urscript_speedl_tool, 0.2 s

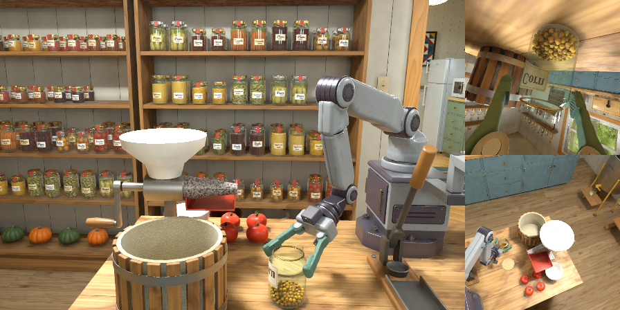R 118 394 736, -68 50 -54, 63 0 -78, 100. Camera 487, 0 22 97, 100 0 0

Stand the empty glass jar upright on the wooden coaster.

speedl(in_tool([0.069, -0.004, 0.046, 0.00, 0.00, 0.00]), a=5)
rq_move(0)
